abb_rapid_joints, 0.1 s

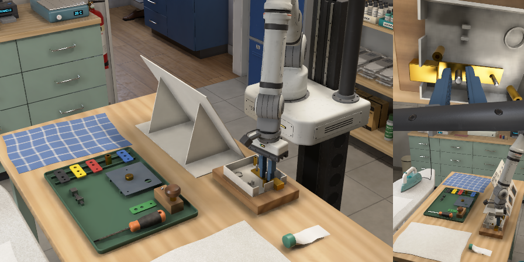R joints -42 32 129 2 19 -150, 354 269 54, -1 1 -100, 19 -98 -1, 19. Torso joints 609. Base. Camera 1240 1314 933, -46 -75 -47, -84 54 -2
MoveAbsJ [-42.2,32.4,129.2,1.8,18.5,-150.3], vmax, fine, tool0;
g_MoveTo 18.8;
Set_torso [609.4];
Set_base [0.0,0.0,0.0];

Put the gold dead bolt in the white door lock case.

MoveAbsJ [-42.2,32.2,129.3,2.1,18.6,-150.7], vmax, fine, tool0;
g_MoveTo 24.2;
